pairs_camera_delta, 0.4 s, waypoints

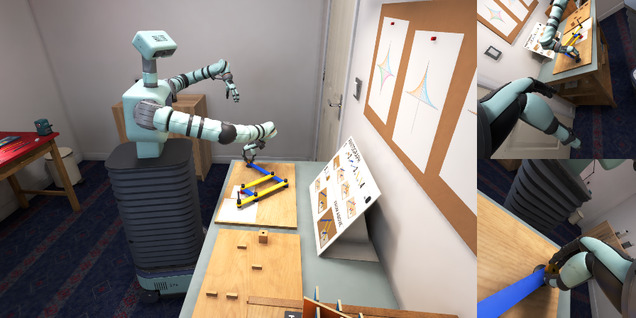R 56 8 1450, 4 88 47, -90 -17 40, 17, tips 13 24 104, 18 52 105, 3 54 105. L -41 -368 1698, 5 88 47, -57 -36 74, 81, tips 13 10 103, 18 -89 104, 3 -90 105. Base. Camera 734, -5 -88 -46

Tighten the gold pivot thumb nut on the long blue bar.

R: position x=+0 y=+1 z=+0 rotation rx=+0.4 ry=+12.2 rz=+6.5 grip=-15 thumb thumb_x=+1 thumb_y=+12 thumb_z=-3 index index_x=-1 index_y=-9 index_z=-3 middle middle_x=+0 middle_y=-4 middle_z=-2 | L: rotation rx=-0.1 ry=+0.0 rz=+0.0
